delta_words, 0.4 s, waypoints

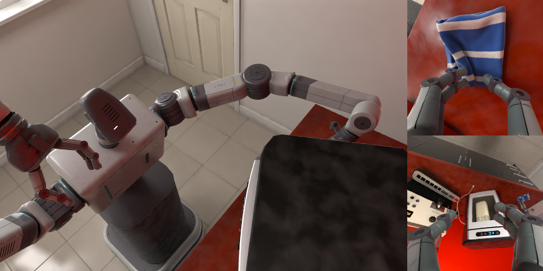R -301 506 300, 47 87 -18, 36 0 93, 69, tips 0 -44 146, 12 43 146, -12 43 147. L 355 932 587, -30 95 -4, 95 30 12, 26, tips 0 22 145, 12 -22 146, -12 -20 146. Camera 1868, -7 78 62, 100 9 0

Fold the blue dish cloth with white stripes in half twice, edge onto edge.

R right 0 open 1t500500500i500500500m500500500 L left 1 down 6 tipaway 2 tipright 11 open 9t500506501i500497501m500496500
